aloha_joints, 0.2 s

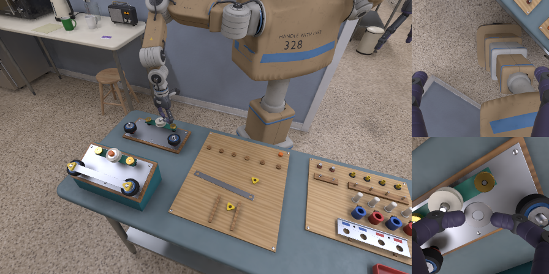R joints 81 138 -122 116 -53 -9 47, -39 -564 974, 0 0 -100, 97 26 0, 27, tips 0 -25 131, 0 19 131. L joints 149 27 -104 115 -81 53 -95, 281 201 1342, 0 0 -100, 0 -100 0, 126, tips 0 75 146, 0 -74 147. Torso joints 673. Base. Camera 753 -685 1653, -65 26 -71, 37 93 0
[2.600, 0.474, -1.820, 2.001, -1.421, 0.925, -1.659, 1.00, 0.000, 0.075, 0.146, 0.000, -0.074, 0.147, 1.420, 2.415, -2.122, 2.018, -0.926, -0.155, 0.827, 0.21, 0.000, -0.025, 0.131, 0.000, 0.019, 0.131, 0.673, 0.000, 0.000, 0.000]

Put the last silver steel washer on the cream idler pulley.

[2.597, 0.475, -1.818, 2.006, -1.418, 0.921, -1.654, 1.00, 0.000, 0.075, 0.146, 0.000, -0.074, 0.147, 1.369, 2.420, -2.180, 1.944, -0.818, -0.103, 0.744, 0.09, 0.000, -0.021, 0.129, 0.000, 0.013, 0.128, 0.673, 0.000, 0.000, 0.000]
